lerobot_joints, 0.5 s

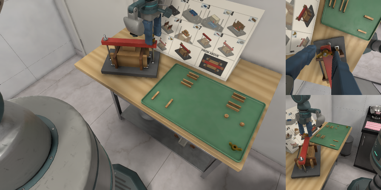R joints 3 48 97 0 35 -83, 610 -33 965, 0 0 -100, -98 18 0, 50. Torso joints 334. Camera 47 -293 1412, 53 29 -80, 43 -90 -5
{"j1.pos": 3.3, "j2.pos": 48.3, "j3.pos": 96.6, "j4.pos": 0.3, "j5.pos": 34.8, "j6.pos": -83.1, "grip.pos": 55, "t1.pos": 333.7}

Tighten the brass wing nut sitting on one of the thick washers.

{"j1.pos": 4.3, "j2.pos": 48.8, "j3.pos": 95.5, "j4.pos": -0.2, "j5.pos": 35.6, "j6.pos": -110.9, "grip.pos": 41, "t1.pos": 333.7}
